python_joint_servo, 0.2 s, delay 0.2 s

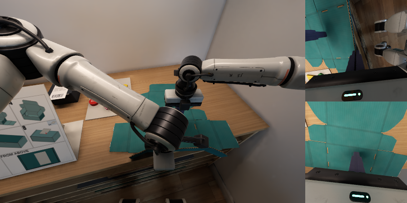R joints 91 30 -101 101 -89 80 69, 435 -109 44, -4 0 -100, 3 -100 0, 0. L joints 99 4 -105 121 -100 78 30, 300 -23 56, 19 1 -98, -98 -3 -19, 3. Torso joints 330. Base. Head 0 49. Camera 148 0 496, 66 0 -75, 0 -100 0
right.servo_j([1.596, 0.529, -1.766, 1.762, -1.550, 1.399, 1.198])
right.gripper.move(0.000)
left.servo_j([1.732, 0.062, -1.840, 2.109, -1.737, 1.362, 0.532])
left.gripper.move(0.003)
torso.move(0.330)
base.move(0.000, 0.000, 0.000)
head.move(0.001, 0.849)

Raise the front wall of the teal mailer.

right.servo_j([1.599, 0.583, -1.770, 1.803, -1.557, 1.397, 1.219])
right.gripper.move(0.001)
left.servo_j([1.728, 0.032, -1.834, 2.083, -1.735, 1.361, 0.505])
left.gripper.move(0.000)
base.move(0.000, 0.000, 0.015)
